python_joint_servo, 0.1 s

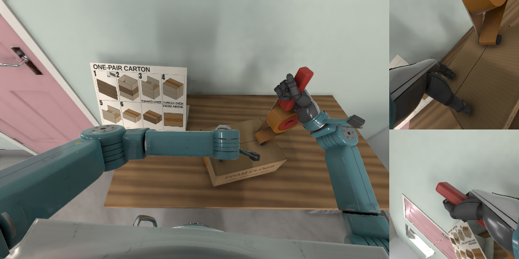R joints 11 24 1 95 128 -52 3, 471 -186 1159, -7 96 26, 98 2 18, 0, tips 53 68 96, 20 40 72, 6 39 67. L joints 57 2 -87 93 16 -90 86, 420 -74 928, 1 -1 -100, -100 3 -1, 84, tips 15 3 125, 21 -94 126, 4 -98 125. Torso joints 405. Base. Head 4 54. Camera 110 6 1452, 59 4 -81, 7 -100 0
right.servo_j([0.198, 0.427, 0.020, 1.665, 2.235, -0.912, 0.059])
right.gripper.move(0.000)
right.move_thumb(0.053, 0.068, 0.096)
right.move_index(0.020, 0.040, 0.072)
right.move_middle(0.006, 0.039, 0.067)
left.servo_j([0.989, 0.041, -1.516, 1.622, 0.274, -1.568, 1.498])
left.gripper.move(0.084)
left.move_thumb(0.015, 0.003, 0.125)
left.move_index(0.021, -0.094, 0.126)
left.move_middle(0.004, -0.098, 0.125)
torso.move(0.405)
base.move(0.000, 0.000, 0.000)
head.move(0.070, 0.942)

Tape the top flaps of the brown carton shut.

right.servo_j([0.168, 0.401, -0.026, 1.727, 2.213, -0.841, 0.064])
right.move_thumb(0.048, 0.082, 0.086)
right.move_index(0.019, 0.037, 0.069)
right.move_middle(0.007, 0.041, 0.058)
left.servo_j([0.978, 0.044, -1.526, 1.604, 0.272, -1.554, 1.500])
left.gripper.move(0.069)
left.move_thumb(0.015, -0.003, 0.127)
left.move_index(0.021, -0.092, 0.126)
left.move_middle(0.004, -0.095, 0.126)
torso.move(0.404)
head.move(0.068, 0.943)
